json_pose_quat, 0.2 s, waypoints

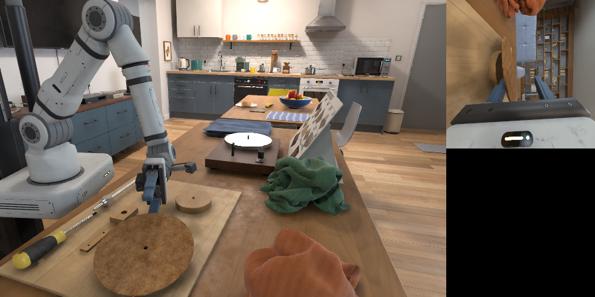R 471 -293 85, 14 -97 -19, 2 -19 98, 60. Base. Camera 649 -790 401, -4 94 -33, 100 5 2
{"arm": {"position": [0.471, -0.293, 0.085], "rotation": [0.636, 0.769, 0.053, 0.046], "gripper": 0.060}, "base": [0.000, 0.000, 0.000]}

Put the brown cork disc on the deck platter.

{"arm": {"position": [0.472, -0.293, 0.080], "gripper": 0.045}}
